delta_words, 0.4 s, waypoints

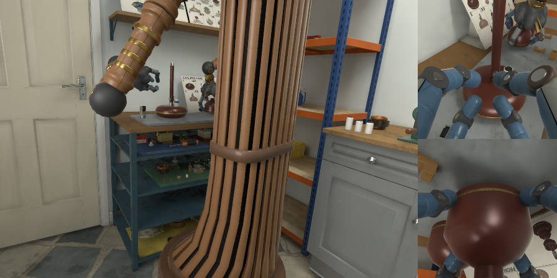R 35 199 1789, 15 88 46, -48 -34 81, 108, tips 0 -63 178, 65 0 179, 0 65 179, -63 0 178. L -300 56 1432, 39 29 87, 73 -68 -10, 29, tips 0 24 179, 25 0 179, 0 -24 179, -24 0 179. Base. Camera 1123, 1 24 97, 100 -6 0

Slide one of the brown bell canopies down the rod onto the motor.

R left 60 up 105 near 31 tipnear 9 ccw 21 tipright 1 close 15t500509498i487500498m501488498r511500498 L right 0 close 1t500499500i501500499m501500499r500500500 B500500500
